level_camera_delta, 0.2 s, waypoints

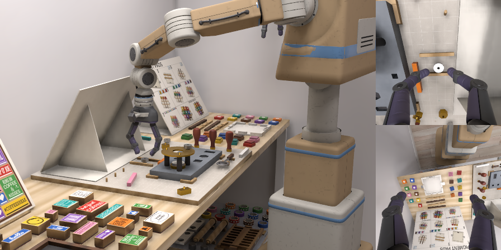R 317 139 2068, 0 100 0, -56 0 -83, 126, tips 0 -74 146, 0 74 147. L -134 485 1672, 1 100 0, -93 0 38, 35, tips 0 26 146, 0 -26 146. Base. Camera 540, 0 23 97, 100 -1 0

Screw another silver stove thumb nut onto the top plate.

R500500500 L500500500500500500499t500500500i500500500 B500500500
